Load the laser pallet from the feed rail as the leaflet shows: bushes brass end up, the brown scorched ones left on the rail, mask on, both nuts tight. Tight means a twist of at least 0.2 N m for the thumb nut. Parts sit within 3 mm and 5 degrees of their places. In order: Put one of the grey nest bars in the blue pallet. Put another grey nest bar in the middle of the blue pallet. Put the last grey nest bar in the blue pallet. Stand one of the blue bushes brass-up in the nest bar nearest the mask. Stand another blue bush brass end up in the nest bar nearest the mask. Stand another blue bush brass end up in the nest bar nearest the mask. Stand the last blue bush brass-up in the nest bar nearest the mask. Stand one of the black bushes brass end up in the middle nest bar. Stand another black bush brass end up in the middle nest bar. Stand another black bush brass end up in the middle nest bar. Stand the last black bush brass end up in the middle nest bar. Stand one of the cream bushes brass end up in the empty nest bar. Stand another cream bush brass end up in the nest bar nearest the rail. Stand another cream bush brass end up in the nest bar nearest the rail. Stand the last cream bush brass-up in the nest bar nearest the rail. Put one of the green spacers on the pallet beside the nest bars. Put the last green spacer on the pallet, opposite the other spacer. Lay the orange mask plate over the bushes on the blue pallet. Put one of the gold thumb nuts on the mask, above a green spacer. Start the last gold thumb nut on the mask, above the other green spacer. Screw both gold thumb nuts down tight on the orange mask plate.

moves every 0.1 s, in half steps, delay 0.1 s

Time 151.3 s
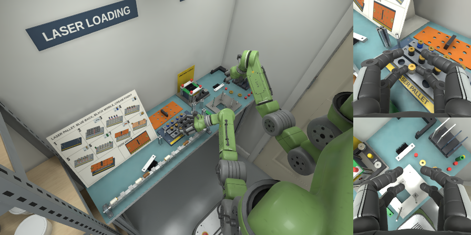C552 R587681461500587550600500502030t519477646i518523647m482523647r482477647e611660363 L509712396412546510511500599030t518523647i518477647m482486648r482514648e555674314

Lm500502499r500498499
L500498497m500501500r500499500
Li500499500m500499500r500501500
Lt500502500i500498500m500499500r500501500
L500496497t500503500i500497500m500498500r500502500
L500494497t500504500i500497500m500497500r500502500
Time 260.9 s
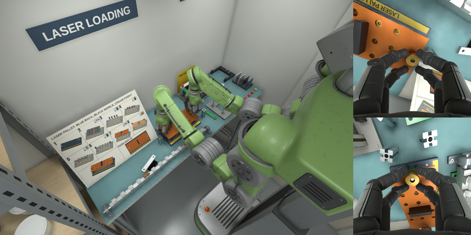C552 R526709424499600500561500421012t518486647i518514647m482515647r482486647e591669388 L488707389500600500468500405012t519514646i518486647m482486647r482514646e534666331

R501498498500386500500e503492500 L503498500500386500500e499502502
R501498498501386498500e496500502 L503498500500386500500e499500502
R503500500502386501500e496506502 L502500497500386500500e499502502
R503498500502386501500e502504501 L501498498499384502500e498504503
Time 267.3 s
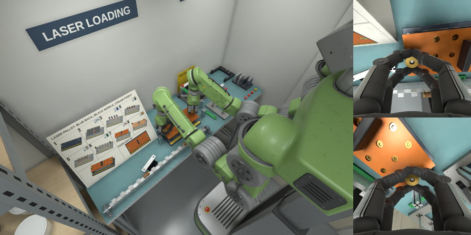C552 R526709423500600500497500600000t519493646i518506646m482507646r482495646e590674389 L488709389500600500581500559000t519506646i518494647m482495646r482506646e535661330

R503498500500406500500i500508500 L501492498500406500500t500508501i500492501m500492501r500507501
R503500500502388501500t500496500m500506500r500494500 L501494498500390500500i500493501m500493501r500506501
R503500500502386501500m500502500r500497500 L501494498500386500500t500502500m500497500
R503498500500386500500i500501500 L501496498500386500500i500499500m500499500
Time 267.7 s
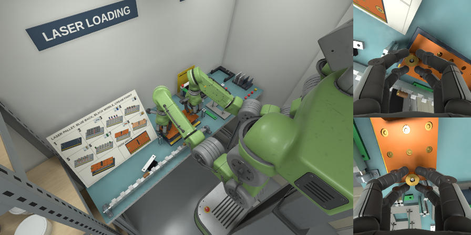C552 R526709423499600500433499574011t519487646i518514646m482514646r482487646e591671388 L488707389501600500524500597011t519514647i518486647m482486647r482513647e534664331

R503498500500386500500 L501498498499386502500
R501498498500386500500 L503498500499386502500
R501500498500386500500 L503498500500386500500
R503498500502386501500 L503498500500386500500
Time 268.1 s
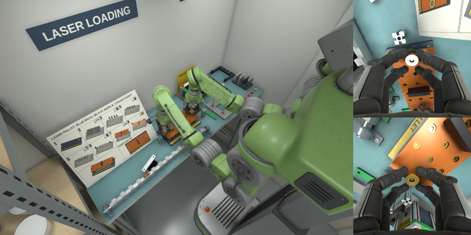C552 R526709423500600500400500495012t519486646i518514646m482514646r482486646e592667388 L488707389500600500441500581012t519514646i518486647m482486646r482514647e534669332

R503498500502388501500 L501500498500386500500
R501498498502388501500 L501498498500388500500
R501498498501386498500 L501498498500388500500
R503498500501386498500 L503498500500386500500
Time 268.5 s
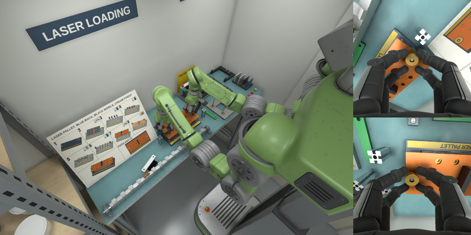C552 R526709423499600500439499421012t519486646i518514646m482514646r482486646e593664387 L488707389500600500400500507012t519514646i518486647m482486646r482514647e533672333

R503498500502386501500 L503498500500386500500
R503498500502386501500 L503498500500386500500
R501498498500386500500 L503498500500386500500
R501498498500386500500 L501498498500386500500
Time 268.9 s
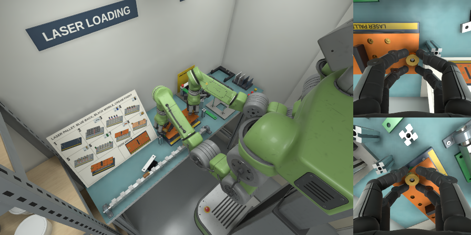C552 R526709423500600500522500402012t519486646i518514646m482514646r482486646e594659387 L488707389500600500431500428012t519514646i518486647m482486646r482514647e533672333

R503498500502386501500 L501498498500386500500
R503500500502386501500 L501498498500386500500
R503500500502386501500e499498502 L504500498500386500500
R501498498500386500500e496504502 L503498500500386500500
